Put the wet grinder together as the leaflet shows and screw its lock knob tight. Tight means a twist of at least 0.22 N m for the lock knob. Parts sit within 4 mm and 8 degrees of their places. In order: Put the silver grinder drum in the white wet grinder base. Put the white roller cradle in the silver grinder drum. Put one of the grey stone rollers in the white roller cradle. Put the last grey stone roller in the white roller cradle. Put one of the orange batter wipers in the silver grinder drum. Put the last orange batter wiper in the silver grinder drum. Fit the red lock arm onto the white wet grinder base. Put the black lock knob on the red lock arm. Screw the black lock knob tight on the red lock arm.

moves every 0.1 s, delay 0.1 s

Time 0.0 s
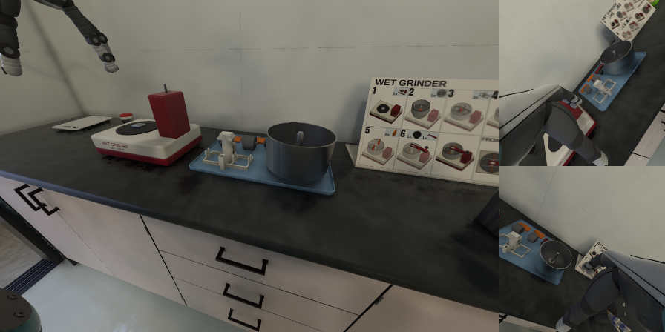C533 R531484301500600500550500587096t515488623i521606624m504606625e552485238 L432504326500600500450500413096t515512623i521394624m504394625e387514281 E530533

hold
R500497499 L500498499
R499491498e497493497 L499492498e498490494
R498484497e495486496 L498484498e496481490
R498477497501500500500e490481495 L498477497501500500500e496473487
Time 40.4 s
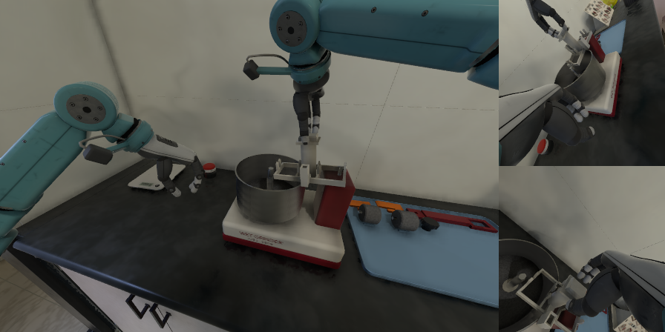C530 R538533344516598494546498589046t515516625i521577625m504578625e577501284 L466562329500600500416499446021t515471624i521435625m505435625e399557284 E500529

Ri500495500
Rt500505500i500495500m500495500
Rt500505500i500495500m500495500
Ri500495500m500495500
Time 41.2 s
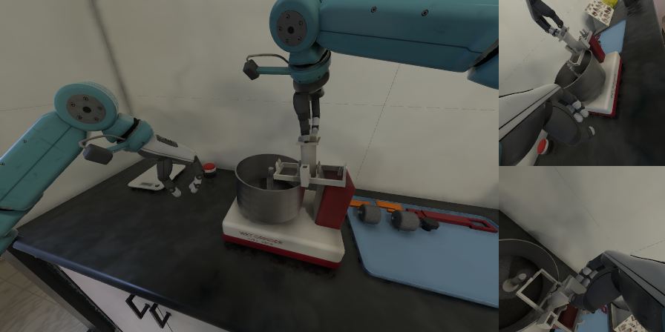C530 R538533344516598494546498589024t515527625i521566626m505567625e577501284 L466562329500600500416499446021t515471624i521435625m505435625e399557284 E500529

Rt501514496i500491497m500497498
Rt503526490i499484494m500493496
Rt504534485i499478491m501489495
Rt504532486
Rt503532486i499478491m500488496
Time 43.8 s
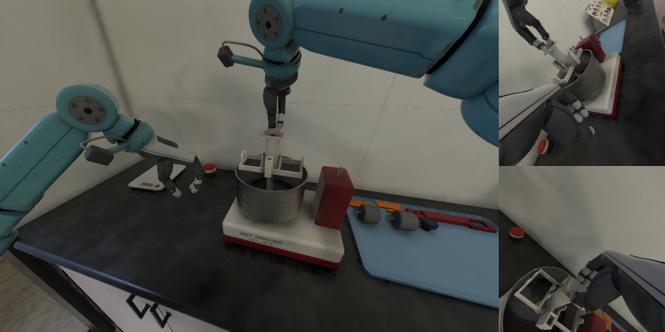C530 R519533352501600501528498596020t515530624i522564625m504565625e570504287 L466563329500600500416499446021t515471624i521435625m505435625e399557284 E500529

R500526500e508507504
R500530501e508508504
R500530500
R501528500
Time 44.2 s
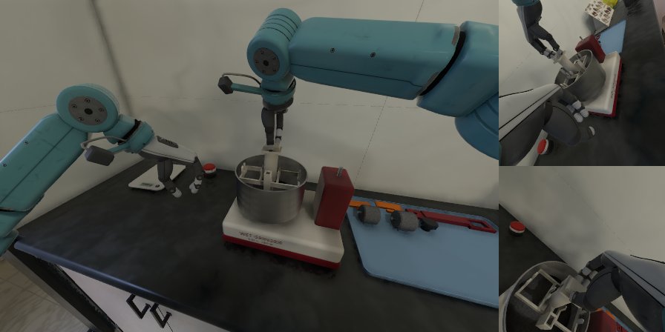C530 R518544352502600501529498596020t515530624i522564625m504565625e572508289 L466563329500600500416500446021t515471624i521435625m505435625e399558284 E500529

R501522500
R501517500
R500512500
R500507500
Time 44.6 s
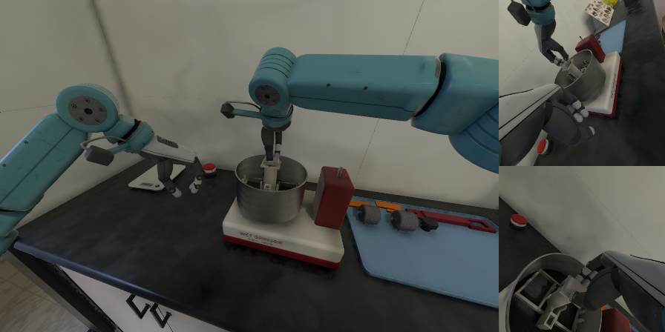C530 R519554352502600501529498596020t515530624i522564625m504565625e575512291 L466563329500600500416499446021t515471624i521435625m505435625e399558284 E500529

R500503500
hold
hold
Rt503525491i498483494m501491496
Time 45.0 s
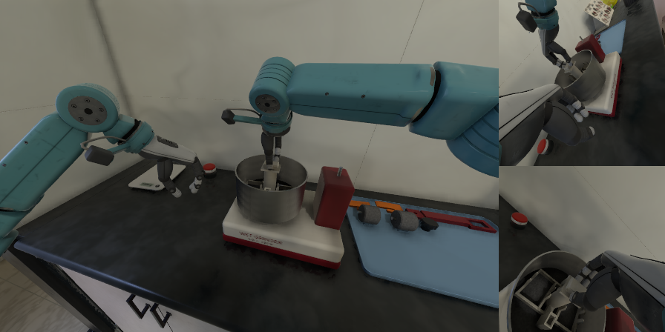C530 R519556352502600501529498596020t515530624i522564625m504565625e575513292 L466563329500600500416499446021t515471624i521435625m505435625e399557284 E500529

Rt501509498i499494499m500497499
Rt500499500i500501500m500501500
Rt500499500i501501500m500501500
Rt500499500i501502500m500502500
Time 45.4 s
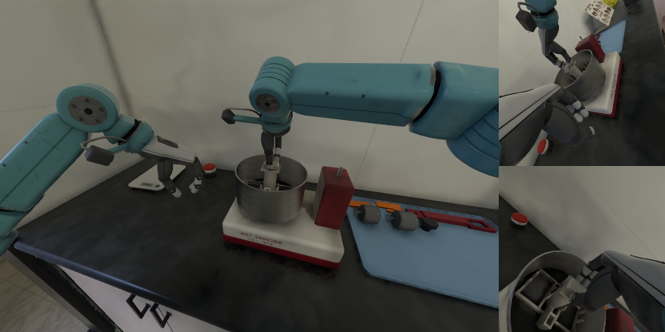C530 R519556352502600501529498596023t515528625i521566626m504567625e575513292 L466563329500600500416499446021t515471624i521435625m505435625e399558284 E500529

Rt500498500i500502500m500502500
Rt500494500i500505500m500506500
Rt500489500i500509500m500509500
Rt500492500i500507500m500506500
hold
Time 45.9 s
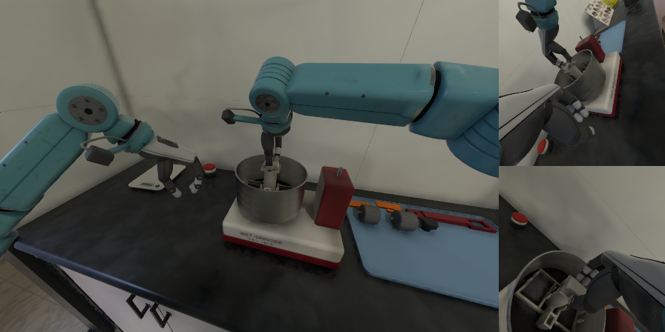C530 R519556352502600501529498596035t515522625i522571626m504573625e575513292 L466563329500600500416499446021t515471624i521435625m505435625e399558284 E500529

hold
hold
R500498500
R501488499t501500500
R505478497
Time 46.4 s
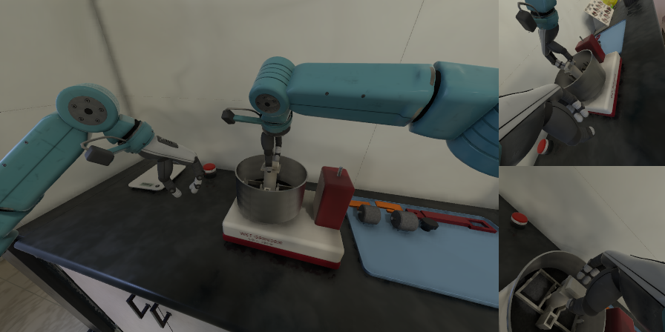C530 R519556352502600501529498596042t515518625i522575626m504575625e575513292 L466563329500600500416499446021t515471624i521435625m505435625e399557284 E500529

R523478490e521488488
R544483483e543490483
R557487479e555496478
R561489477e557501474
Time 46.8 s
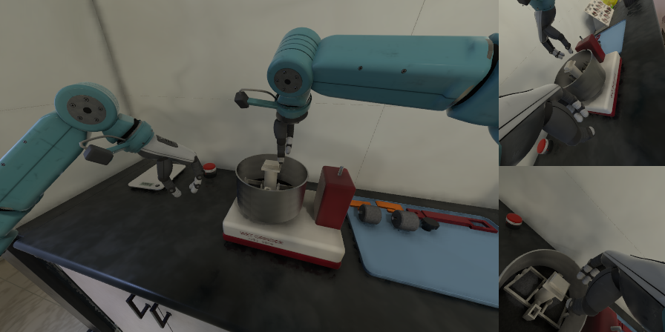C530 R528547348502600502529498596043t515518625i522575626m504575625e584508287 L466563329500600500416499446021t515471624i521435625m505435625e400557284 E500529

R562494479499499500500e556507472
R562496482e553511470
R562504484e548517469
R561514488499500500500e544523470
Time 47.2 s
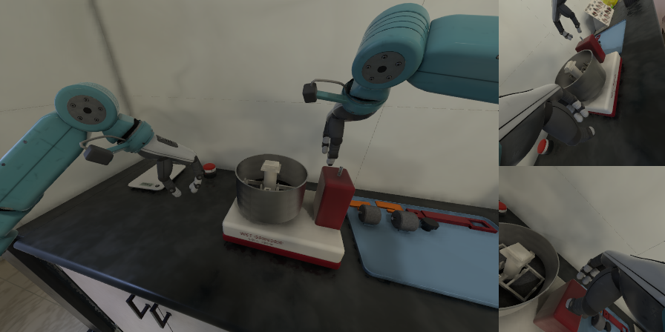C530 R554544339501600502528498596043t515518625i522575626m504575625e608511276 L466563329500600500416500446021t515471624i521435625m505435625e399557284 E500529

R559523495e539527471
R556527499e533528473
R552533505499500500500e526529478
R550536511e520526481
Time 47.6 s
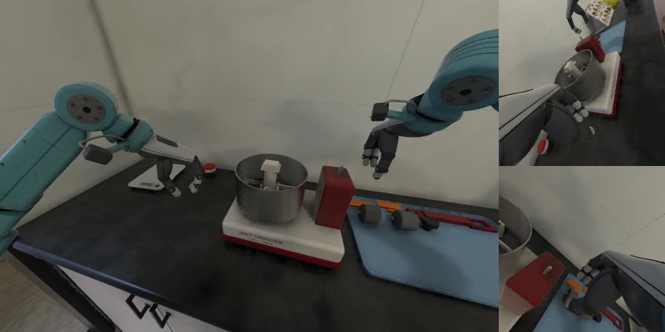C530 R580552336501600501528498596043t515518625i522575626m504575625e625521263 L466562329500600500416499446021t515471624i521435625m505435625e399557284 E500529

R549539512
R549539511500499500500
R550539510
R550538510
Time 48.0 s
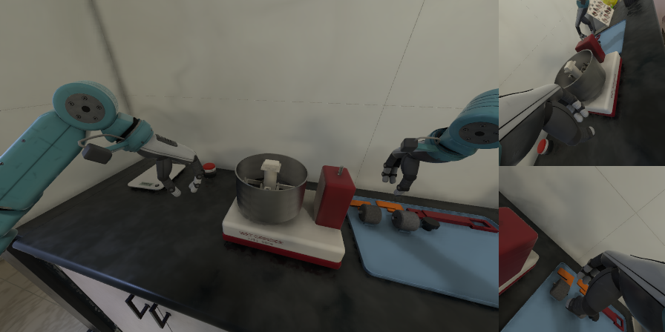C530 R601568341500600500527500596043t515518625i522575626m504575625e633532255 L466562329500600500416500446021t515471624i521435625m505435625e399557284 E500529

R546536511500500500500
R541532511e503508496
R532526508
R524519505
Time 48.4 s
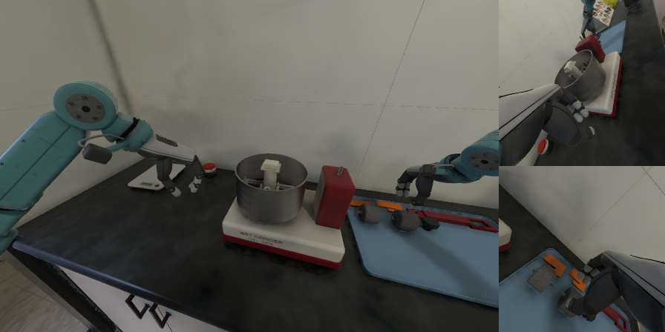C530 R621583346500600500526500596043t515518625i522575626m504575625e635539252 L466562329500600500416499446021t515471624i521435625m505435625e399557284 E500529

R516513503
R510507502
hold
R501500500
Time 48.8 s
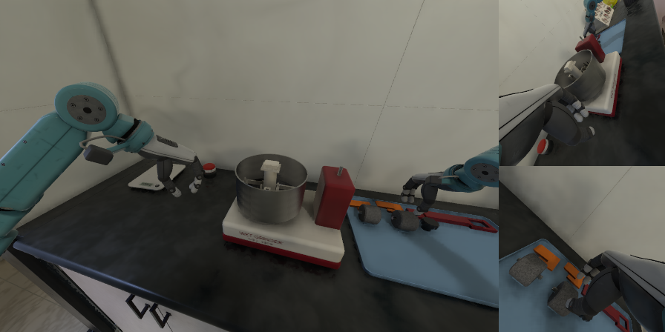C530 R628590347500600500526500596043t515518625i522575626m504575625e635541252 L466562329499600500416499446021t515471624i521435625m505435625e399557284 E500529

hold
hold
R500502500t500495500i500505500m500505500
R500505500t500489500i500511500m500511500
R500511499t500485500i500516500m500516500
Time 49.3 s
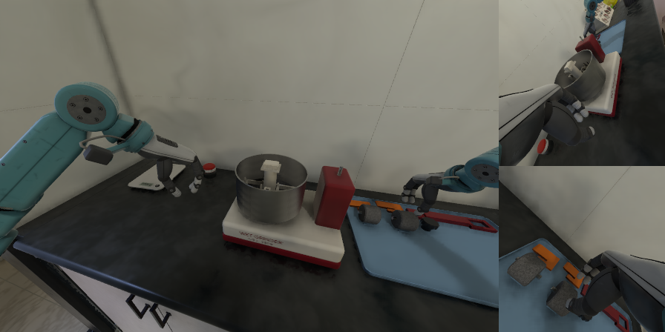C530 R629590347500600500527500596044t515517625i522576626m504576625e636541252 L466562329500600500416499446021t515471624i521435625m505435625e399557284 E500529

R500517499t500483500i499517500m500517500
R500520500
R500521501500500501500
R500519501
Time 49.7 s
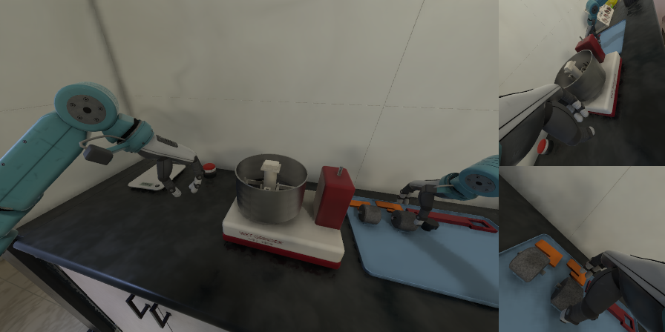C530 R629596347500600500527500596082t515499625i521596626m504595626e636543252 L466562329500600500416499446021t515471624i521435625m505435625e399557284 E500529

R499516500t500499500
R499511499
R499507500
hold
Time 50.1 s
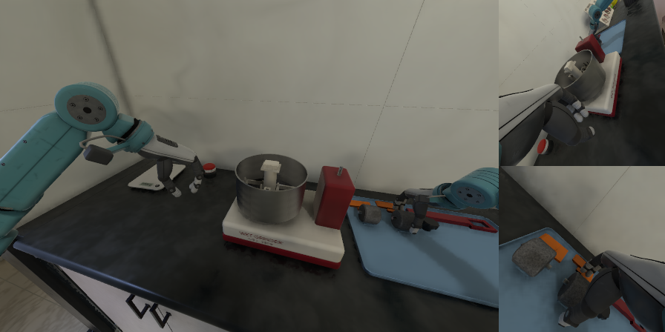C530 R628603347499600500526500596086t515496625i521597626m504597626e635544253 L466562329500600500416499446021t515471624i521435625m505435625e399557284 E500529

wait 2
Rt500504500i500497500m500496500
hold
Rt500504500i500497500m500496500
Rt500504500i500497500m500495500
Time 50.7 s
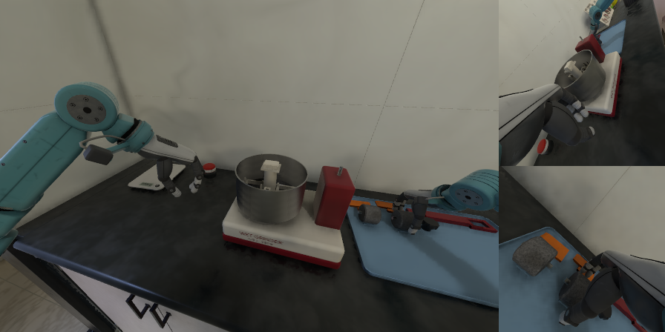C530 R628604347499600500527500596080t515499625i521594626m504594626e635544253 L466562329500600500416499446021t515471624i521435625m505435625e399557284 E500529

Rt500504500m500495500
Rt500504500i501497500m500495500
Rt500504500i501497500m500495500
Rt500504500m500495500
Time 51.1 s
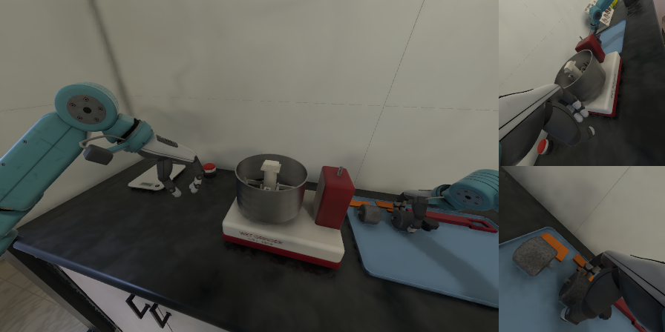C530 R628604347499600500526500596071t515504625i521591626m504589626e635544253 L466562329500600500416499446021t515471624i521435625m505435625e399557284 E500529

Ri500497500m500495500
Rt500504500i500497500m500495500
Ri500497500m500495500
Rt500504500i500497500m500495500
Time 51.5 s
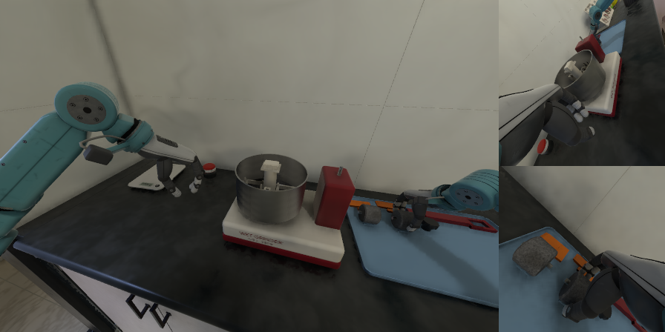C530 R628604347499600500527500596063t515507625i521588626m504583626e635544253 L466562329500600500416499446021t515471624i521435625m505435625e399557284 E500529

Ri500497500m500500499
Rt500499500i500496500
hold
Ri500496500
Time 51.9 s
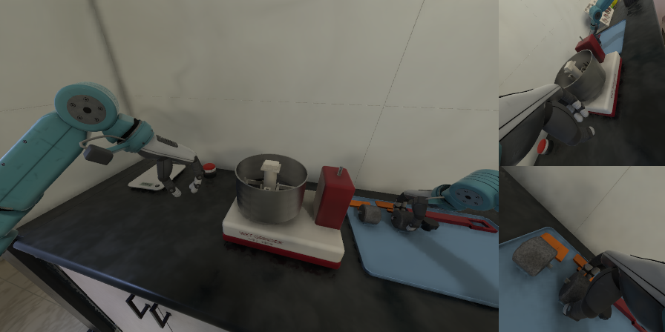C530 R628604347499600500526500596059t516509625i521584626m504582625e635544253 L466562329500600500416499446021t515471624i521435625m505435625e399557284 E500529

R500495499i500496500
R500486499i500496500
R494473499t500506499i500497499m500498500
R485461500t501520498i499489498m500494499e499487501
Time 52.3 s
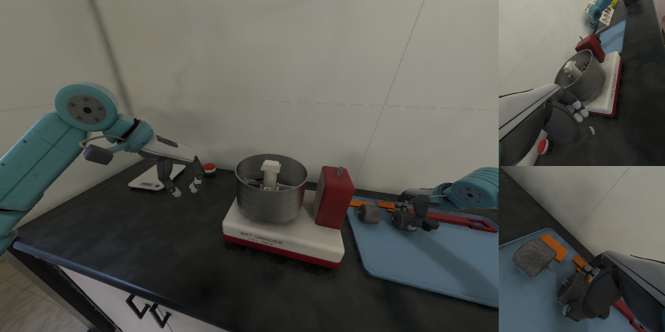C530 R628601347499600500526500596058t515508625i521580626m504582625e636544252 L466562329500600500416499446021t515471624i521435625m505435625e399557284 E500529

R476452501t502533494i499481496m500489498
R470446501t499500501i500500501m500499501
R468444501t499494501i501501501m500497501
R470441501t499494503i501501502m500497502
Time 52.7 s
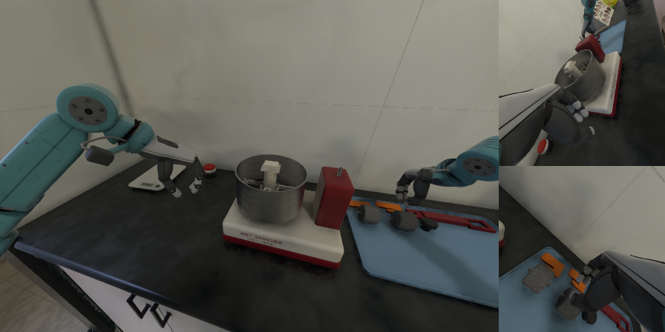C530 R619583348499600501527500596024t516531622i521566624m504574624e635539254 L466563329499600500416499446021t515471624i521435625m505435625e399558284 E500529

R469441501t500503500m500496500e488474514
R465442501i500496500m500495500e484470517
R460446501t500506500i500495500m500495500e481470518
R455452501t500504500i500495500m500495500
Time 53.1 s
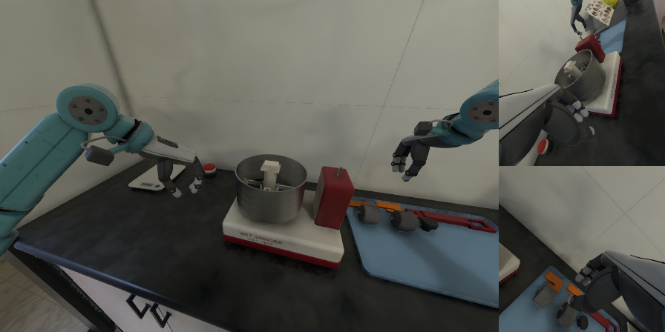C530 R605557348499600500527500596030t515525624i521567625m504571625e630528260 L466563329499600500416499446021t515471624i521435625m505435625e399557284 E500529

R451461501t500504500i500495500m500495500
R446470501t500504500i500495500m500495500
R442479502i500495500m500495500e470477521
R438489503t500504500i500495500m500495500e467479521
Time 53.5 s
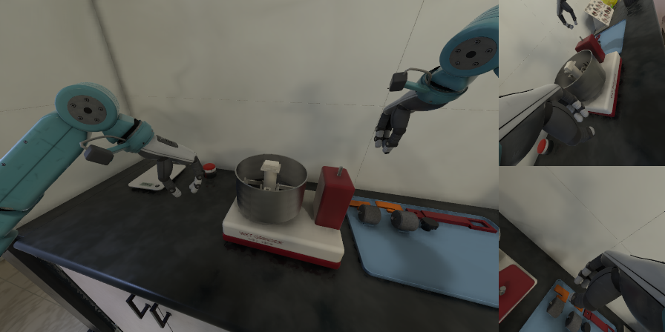C530 R585540348500600500527500596019t516529624i521562625m504565625e619517268 L466562329499600500416499446021t515471624i521435625m505435625e399557284 E500529

R437497503t499504500i500494500m500495500e465483522
R436501502t499504500i500494500m500495500e463486522
R439505500t500504500i500494500m500495500e464489520
R445511499t500505500i500495500m500495500e467494517
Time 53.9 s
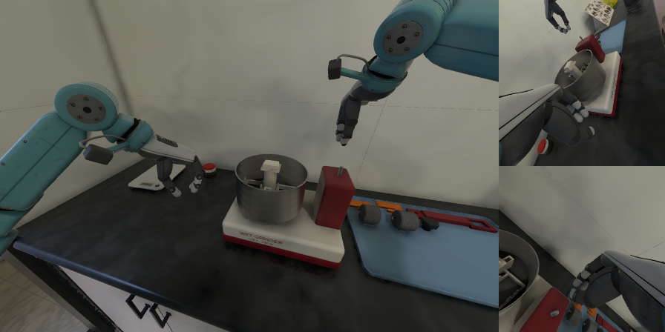C530 R558537348500600500527500596008t515534624i522555626m504559625e604509277 L466562329499600500416499446021t515471624i521435625m505435625e399557284 E500529

R455514499t500505500m500495500
R465514500t500505500m500495500
R475511500t500505500m500496500
R484508499t501512496i499492497m500496498
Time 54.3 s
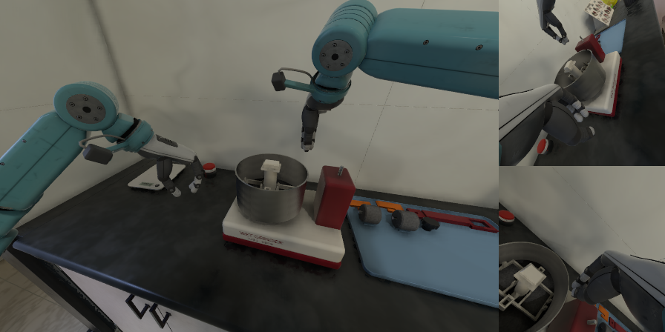C530 R538542348500600500527500596000t515539625i522551626m504553626e592507283 L466562329499600500416499446021t515471624i521435625m505435625e399557284 E500529

R492505500t502521491i498486493m500493496
R497502500t503526487i497482491m501492495
Rt505530484i497479489m501491495
Ri497479489
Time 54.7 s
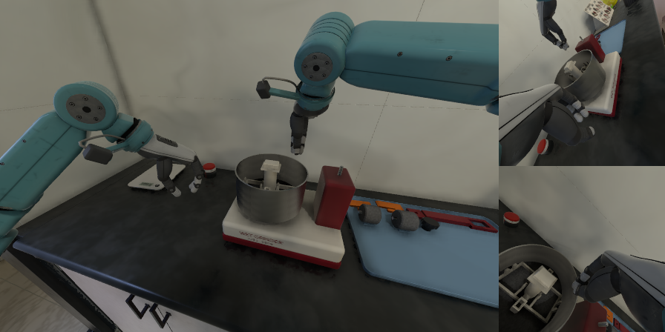C530 R533544348500600500527500596000t514545623i522550625m504549624e589508285 L466562329500600500416499446021t515471624i521435625m505435625e399557284 E500529

hold
R506501503t505521489i498485492m500496497
R516503508500499499500t502494501i500509502m500517503
R531505514t502466504i501532503m499539503
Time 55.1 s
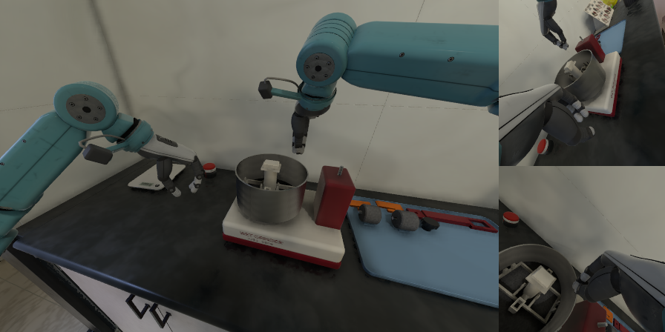C530 R535545348500600500526500596000t513546622i520551625m504550624e589508285 L466562329500600500416499446021t515471624i521435625m505435625e400557284 E500529

R544506518500498500500t500452502i502543500m499543501e526509493
R555508518500497500500t501457501m500530499e533512489
R561511515500497500500i500520497m501515498e536516487
R564518510500498500500e538520484
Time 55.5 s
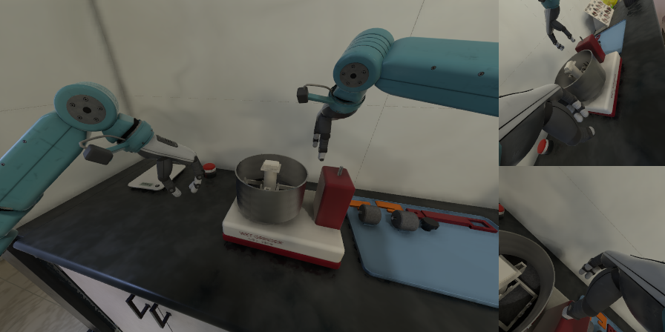C530 R555548356500600500523500597076t514502626i521593626m503593626e600512283 L466562329500600500416500446021t515471624i521435625m505435625e399557284 E500529

R564524505500498500500t500497499e538521481
R561529499500497500500
R558531493
R556535490500498499500
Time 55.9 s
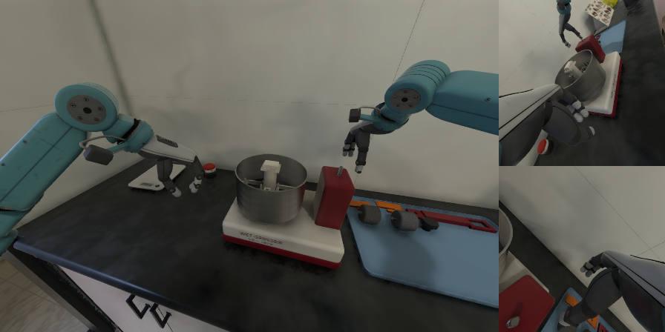C530 R581559357500600500519500598085t515497624i521597625m504597625e616522275 L466562329500600500416500446021t515471624i521435625m505435625e399557284 E500529

R556536491500498499500
R555536491500498500500e524522472
R554536488500498500500e521519472
R551535488500498500500
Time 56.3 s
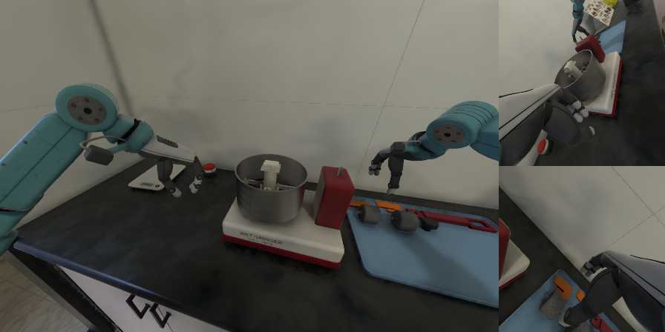C530 R605574353500600500516500599086t515496624i521597625m504597625e628533264 L466563329500600500416500446021t515471624i521435625m505435625e399557284 E500529

R548532489500498500500
R541527491500498500500
R532521493
R522515495500499500500
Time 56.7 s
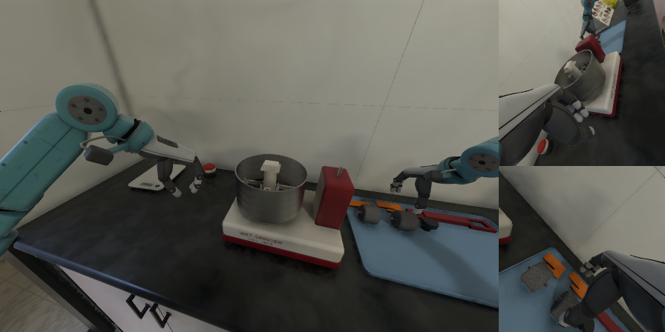C530 R624587349500600500513500599086t515496624i521597625m504597625e634540254 L466563329500600500416499446021t515471624i521435625m505435625e399557284 E500529

R514509497
R507505498
R503502499
hold
